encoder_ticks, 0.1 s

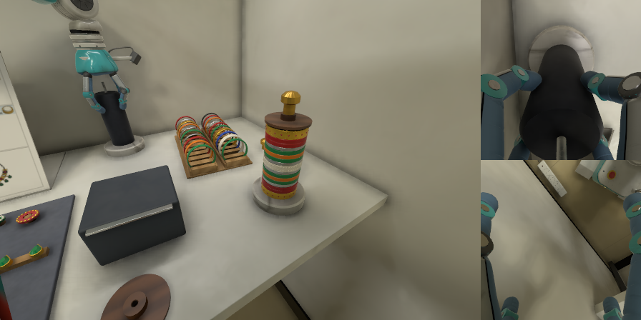R joints 58 72 -48 133 91 -96 -1, 334 -275 974, 0 0 -100, 30 95 0, 126, tips 0 -73 123, 72 0 123, 0 72 123, -72 0 123. L joints 57 101 -76 90 -75 69 -66, 369 612 931, 0 0 -100, 42 -91 0, 50, tips 0 32 122, 31 0 122, 0 -32 122, -33 0 123. Torso joints 449. Base. Head 34 31. Camera 150 50 1065, 70 48 -52, 56 -83 0
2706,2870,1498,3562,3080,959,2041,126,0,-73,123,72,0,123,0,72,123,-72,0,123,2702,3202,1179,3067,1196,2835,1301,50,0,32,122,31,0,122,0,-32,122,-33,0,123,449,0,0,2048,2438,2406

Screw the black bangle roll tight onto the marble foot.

2708,2867,1498,3561,3080,957,2042,126,0,-73,123,72,0,123,0,72,123,-72,0,123,2733,3201,1135,3068,1200,2822,1006,36,0,15,116,8,0,113,0,-7,112,-7,0,113,449,0,0,2048,2438,2406
